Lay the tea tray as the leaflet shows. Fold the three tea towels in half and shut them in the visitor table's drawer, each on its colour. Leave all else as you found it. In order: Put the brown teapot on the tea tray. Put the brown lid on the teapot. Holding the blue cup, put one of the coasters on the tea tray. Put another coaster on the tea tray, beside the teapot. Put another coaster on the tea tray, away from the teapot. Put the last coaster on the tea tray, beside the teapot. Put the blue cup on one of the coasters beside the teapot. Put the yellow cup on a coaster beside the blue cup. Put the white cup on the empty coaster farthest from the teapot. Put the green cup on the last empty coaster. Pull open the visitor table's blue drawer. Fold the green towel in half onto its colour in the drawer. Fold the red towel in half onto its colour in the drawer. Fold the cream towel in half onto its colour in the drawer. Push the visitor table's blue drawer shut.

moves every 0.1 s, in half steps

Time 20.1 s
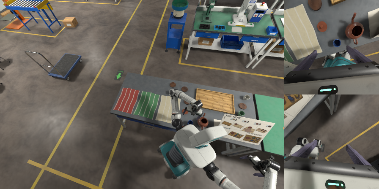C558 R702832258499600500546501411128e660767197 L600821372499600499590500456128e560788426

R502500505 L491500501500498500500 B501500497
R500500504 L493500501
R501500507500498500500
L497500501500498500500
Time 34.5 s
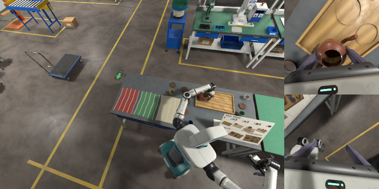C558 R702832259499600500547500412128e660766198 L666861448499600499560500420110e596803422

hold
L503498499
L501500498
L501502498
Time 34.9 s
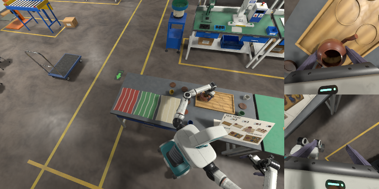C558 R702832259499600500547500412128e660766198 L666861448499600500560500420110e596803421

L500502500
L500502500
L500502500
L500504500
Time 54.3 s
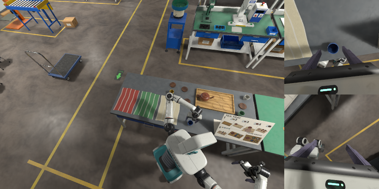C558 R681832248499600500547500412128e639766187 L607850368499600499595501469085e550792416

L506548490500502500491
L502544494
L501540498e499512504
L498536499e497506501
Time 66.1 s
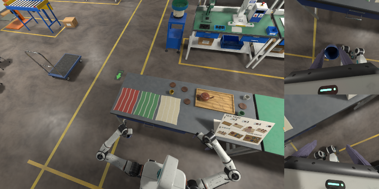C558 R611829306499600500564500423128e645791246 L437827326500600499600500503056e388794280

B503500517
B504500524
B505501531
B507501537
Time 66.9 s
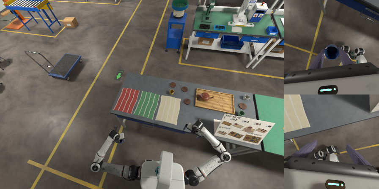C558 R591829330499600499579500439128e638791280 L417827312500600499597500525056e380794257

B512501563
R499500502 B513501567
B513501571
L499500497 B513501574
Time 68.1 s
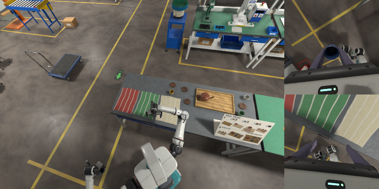C558 R502829374500600499600500506128e570791366 L381827247501600499558500582056e389794180

B514501579
B514501576
B514501574
B513501571
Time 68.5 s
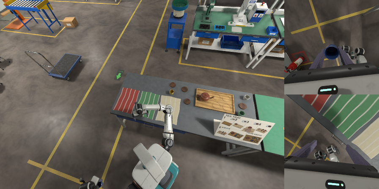C558 R467829373500600499596500529128e535791382 L381827221501600500536500593056e404794158

B512501567
B511501562
B511500558
L499500502 B510500553
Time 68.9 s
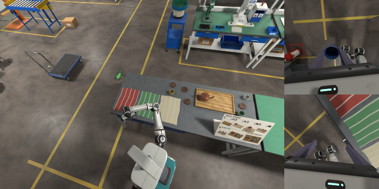C558 R440829366500600499588500547128e505791388 L385827200501600500518500598056e420794143

B509500548
R502500501 B507501542
B506501536
B506500529
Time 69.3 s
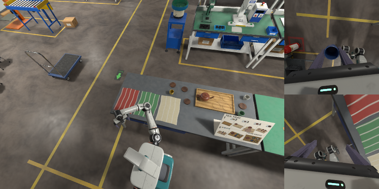C558 R422829358500600499581500559128e484791389 L390827186501600500504500600056e433793135

B505500523
L499498502 B503500517
R502500501 L499498502 B501500510
L499500502 B501500504
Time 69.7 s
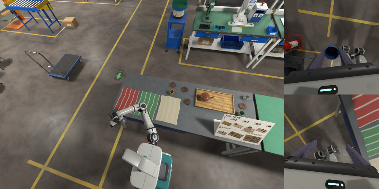C558 R416829355500600499578500563128e475791388 L392827181501600500499500600056e438793132

B507500500
B518500500
B530500500
B540500500
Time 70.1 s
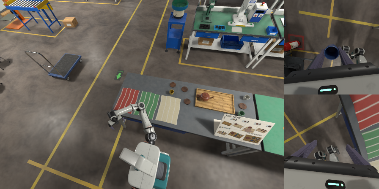C558 R409829357500600499578501563128e469791390 L385827183501600500499500600056e431793134

B549500500
B556500500
B561500500
B563500500
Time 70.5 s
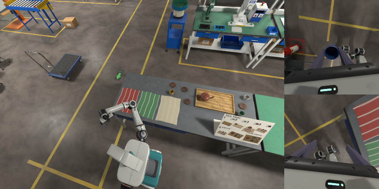C558 R385829363500600499578500563128e445791397 L362827190501600500499500600056e408793141

B563500500
B561500499
B557500499
B551500500
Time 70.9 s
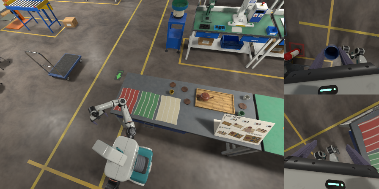C558 R359829371500600499578500563128e419791405 L335827198501600500499500600056e381793148

B543500500
B534500500
B523500500
B511500500
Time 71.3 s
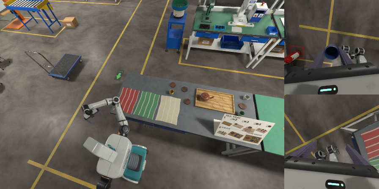C558 R344829376501600499578500563128e404791409 L320828202501600500499500600056e366793153

L503498499
hold
hold
hold
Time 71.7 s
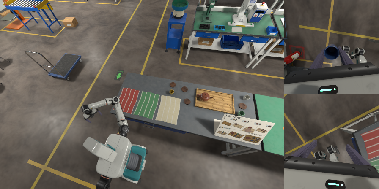C558 R344829376500600499578500563128e404791409 L320827202501600500499500600056e366793153

hold
B503500500
B511500500
B522500500
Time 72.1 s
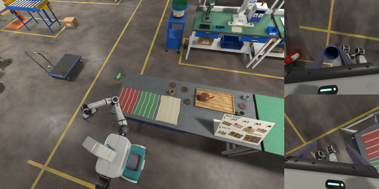C558 R341829376500600499578501563128e402791410 L317827203501600500499500600056e364793153

B534500500
B543500500
B551500500
B557500500
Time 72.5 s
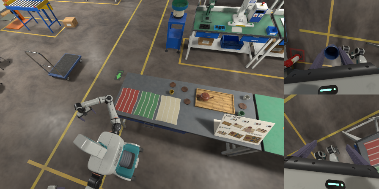C558 R321829382500600499578501563128e384791415 L298827209501600500499500600056e346793158

B562500500
B564500500
B564500500
B563500500
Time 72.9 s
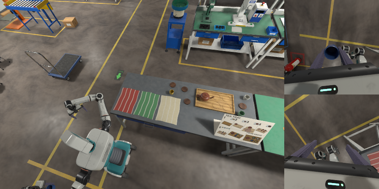C558 R294829390500600499578500563128e357791423 L270827217501600500499500600056e319793166

B560500500
B555500500
B548500500
B539500500
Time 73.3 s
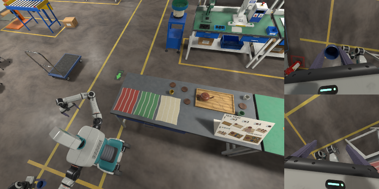C558 R271829397500600499578500563128e333791429 L247827223501600500499500600056e295793173

B530500500
B520500500
B509500500
B503500497
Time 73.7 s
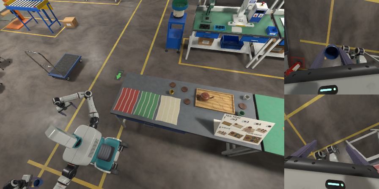C558 R264829399501600499578500563128e324791432 L240827225501600500499500600056e286793176

B506500492
B512500485
B519500478
L499500502 B525499471
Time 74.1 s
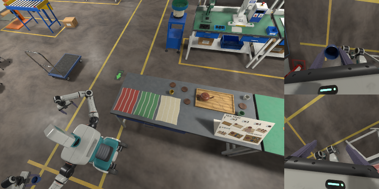C558 R264829404500600499581500559128e325791434 L231827233501600500504500600056e276793180

B530499465
R501502503 B535499459
B540498453
L497500501 B544498447
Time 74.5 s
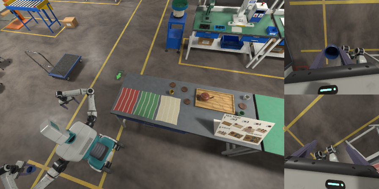C558 R264829420500600499588500547128e328791441 L207827254501600500518500598056e247793194

B548497442
B552497438
B556497434
B559496430
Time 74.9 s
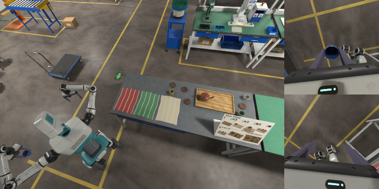C558 R267829442500600499596500529128e334791450 L178827291501600499537500593056e208793223

B562496426
L501498503 B564495423
R502500501 B565495421
B567495420
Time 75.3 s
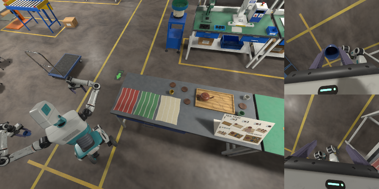C558 R277829468500600499600500505128e344791459 L155827343501600499558500581056e167792269

B568495419
B569495418
L502500501 B568495418
B568495418
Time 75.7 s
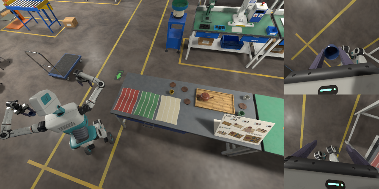C558 R293829492499600499598500480128e356791466 L144827401501600499577500564056e137792327

B567495419
B566495421
B564495424
B561496427
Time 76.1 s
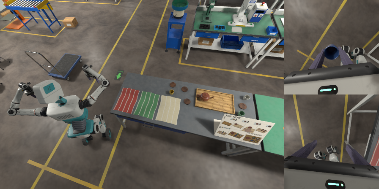C558 R314829510499600499590501457128e369791470 L147827458500600499590500544056e123792388

B558496430
B555496434
R500500500 B552497438
B548498442
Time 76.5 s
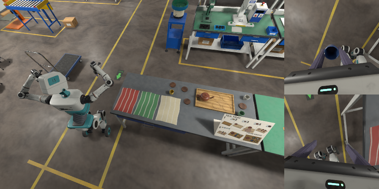C558 R335829521499600500580501439128e380791470 L161827504500600499597501525056e123792442

B543498448
B539498454
L499498497 B534499459
B529499465
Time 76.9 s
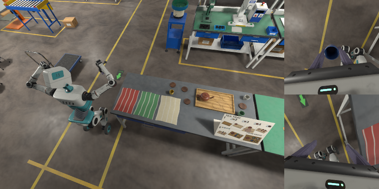C558 R350829526499600500570500429128e388791469 L175827533500600499599501511056e129793479

B523500472
R500500500 B518500479
B512500485
R497500501 L499500497 B507500492
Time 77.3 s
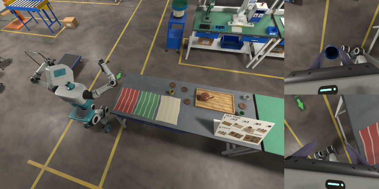C558 R357829527499600500566500425128e392791468 L182827545500600499600500505056e134793496

B503500497
L498500499 B506500500
B513500500
B521500500
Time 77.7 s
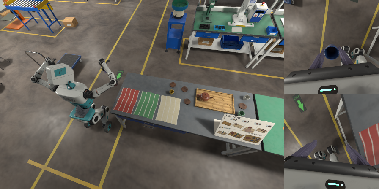C558 R357829531499600500566500425128e393791471 L183827548500600499600500505056e135793500

B527500500
B534500500
B540500499
B546500499
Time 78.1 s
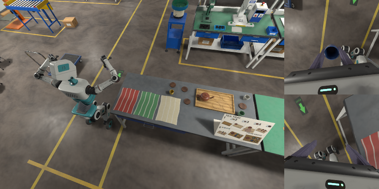C558 R361829546499600500566500425128e396791485 L187827564500600499600500505056e139793514

B551500500
B556500500
B560500499
B563500499
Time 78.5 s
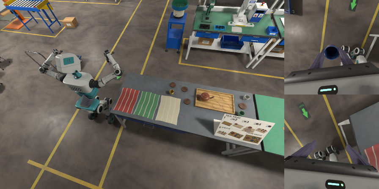C558 R368829571499600500566500425128e402791509 L194827589500600499600500505056e145793538

B565500500
B568500500
B570500499
B570500499
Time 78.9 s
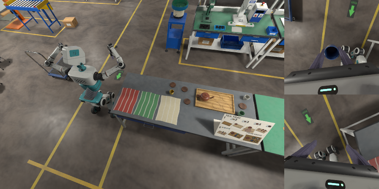C558 R375829601499600500565500424128e410791538 L201827619500600499600500504056e152793567

B570500500
B569500500
B568500499
B566500499
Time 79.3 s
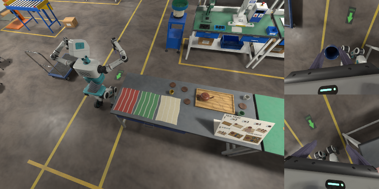C558 R383829630499600500565500424128e418791568 L209827649500600499600500504056e160793598

B563500500
B559500500
B555500500
B550500499
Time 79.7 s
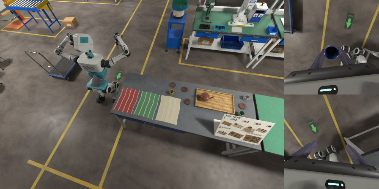C558 R389829655499600500565500424128e424791594 L215827674500600499600500504056e167793624

B545500499
B539500500
B533500500
B526500500
